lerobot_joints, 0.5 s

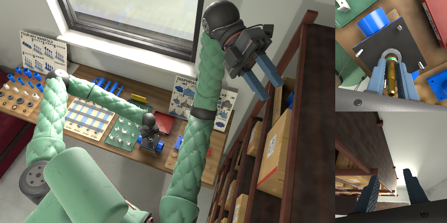R joints 86 -10 -2 106 40 89 73, 422 -305 1091, -63 -76 -13, 4 -19 98, 40. L joints 84 41 -117 116 -110 64 -49, 617 140 125, 0 0 -100, 77 -64 0, 20. Torso joints 845. Base. Camera 46 -250 1482, 49 23 -84, 44 -90 1
{"right_j1.pos": 86.0, "right_j2.pos": -9.7, "right_j3.pos": -2.0, "right_j4.pos": 106.0, "right_j5.pos": 39.9, "right_j6.pos": 89.5, "right_j7.pos": 72.8, "right_grip.pos": 37, "left_j1.pos": 84.0, "left_j2.pos": 41.0, "left_j3.pos": -117.2, "left_j4.pos": 115.8, "left_j5.pos": -109.8, "left_j6.pos": 64.3, "left_j7.pos": -49.4, "left_grip.pos": 18, "t1.pos": 845.4, "forward.pos": 0.0, "left.pos": 0.0, "turn_left.pos": 0.0}

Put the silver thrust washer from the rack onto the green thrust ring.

{"right_j1.pos": 86.0, "right_j2.pos": -9.7, "right_j3.pos": -2.0, "right_j4.pos": 105.9, "right_j5.pos": 39.9, "right_j6.pos": 89.5, "right_j7.pos": 72.8, "right_grip.pos": 37, "left_j1.pos": 84.0, "left_j2.pos": 41.0, "left_j3.pos": -117.2, "left_j4.pos": 115.7, "left_j5.pos": -109.7, "left_j6.pos": 64.3, "left_j7.pos": -49.5, "left_grip.pos": 31, "t1.pos": 845.4, "forward.pos": 0.0, "left.pos": 0.0, "turn_left.pos": 0.0}
